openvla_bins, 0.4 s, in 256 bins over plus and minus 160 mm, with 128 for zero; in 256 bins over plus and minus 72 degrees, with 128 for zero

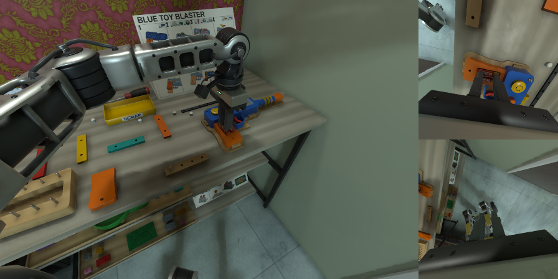R 322 -31 164, 0 71 71, 89 32 -32, 15. L 46 -51 509, 0 71 71, -46 -63 63, 22. Base. Head 12 45. Camera 381, 0 -71 -71

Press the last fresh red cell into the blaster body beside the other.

128 128 128 128 128 128 36 127 131 131 128 128 128 52 128 128 128 128 128
